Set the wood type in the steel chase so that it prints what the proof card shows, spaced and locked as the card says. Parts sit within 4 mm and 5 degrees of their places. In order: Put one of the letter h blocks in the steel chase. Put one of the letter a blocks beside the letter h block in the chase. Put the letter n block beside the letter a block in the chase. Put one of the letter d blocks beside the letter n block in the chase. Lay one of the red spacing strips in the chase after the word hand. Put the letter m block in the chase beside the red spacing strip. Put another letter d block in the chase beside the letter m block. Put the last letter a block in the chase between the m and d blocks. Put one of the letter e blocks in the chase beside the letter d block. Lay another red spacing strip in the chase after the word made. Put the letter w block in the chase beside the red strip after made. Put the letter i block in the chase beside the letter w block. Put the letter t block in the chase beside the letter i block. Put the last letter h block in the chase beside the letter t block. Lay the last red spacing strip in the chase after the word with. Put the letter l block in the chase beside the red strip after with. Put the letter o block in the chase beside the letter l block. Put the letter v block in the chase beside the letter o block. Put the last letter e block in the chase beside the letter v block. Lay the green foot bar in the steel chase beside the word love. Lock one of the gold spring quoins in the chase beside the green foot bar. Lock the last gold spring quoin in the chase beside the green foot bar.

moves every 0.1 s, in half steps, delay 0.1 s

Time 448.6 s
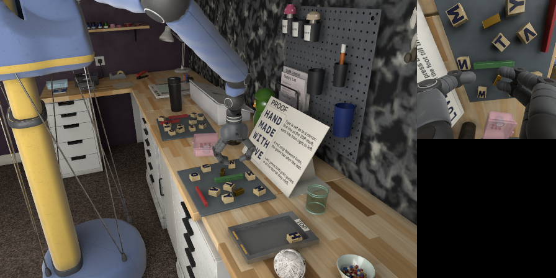C524 R518655544500600506401501488040t500468659i515531660m485531661e472499469

R447492620504506502500
R445494619504508502500e539522557
R447494618502508500500e541522563
R449492618502508500500e539526567
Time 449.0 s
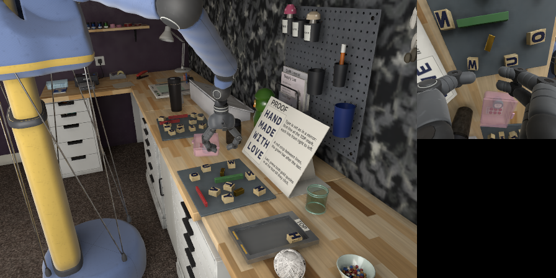C524 R505653574500600508400500494040t500468659i515531660m485531661e482505484

R447490616504508500500e535528567
R445488617504508500500e536526573
R447490620502508502500
R453492624502508502500
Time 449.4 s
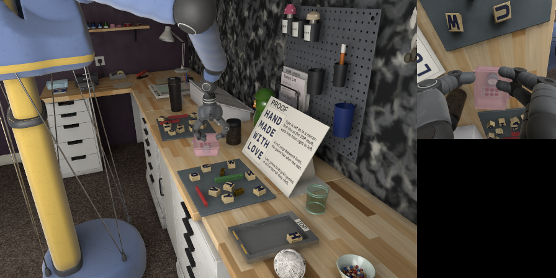C524 R495652597501600509400501500040t500468659i515531660m485531661e489510496

R457496624502508500500
R460496628504508500500e530530604
R464498627504508500500e527530610
R470498627502508500500e523528611
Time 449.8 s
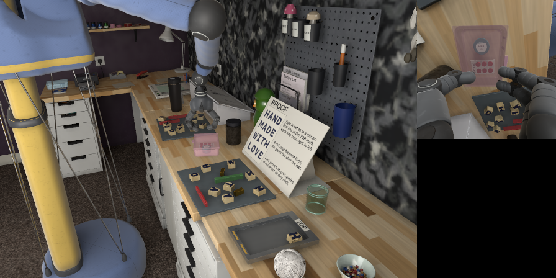C524 R485651628501599511400500507040t500468659i515531660m485531661e498519525

R476500626502508500500e517530611
R484500626504508498500e511526610
R490504625504508498500
R494506625502508498500
